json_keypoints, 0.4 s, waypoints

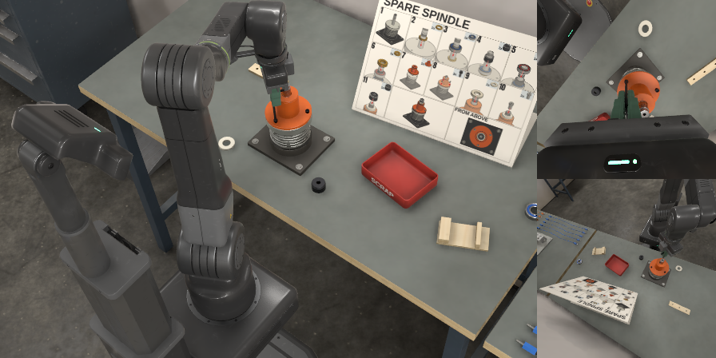R 422 125 195, -1 1 -100, 63 78 0, 4. Base. Camera -405 -671 1349, 43 45 -78, 64 -77 -9
{"arm": {"points": [423.0, 124.0, 314.8, 414.5, 115.1, 194.8, 429.9, 134.0, 194.8]}, "base": [0.0, 0.0, 0.000]}

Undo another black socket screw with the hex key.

{"arm": {"points": [423.4, 129.6, 314.5, 425.4, 119.5, 194.5, 419.8, 138.9, 194.5]}}
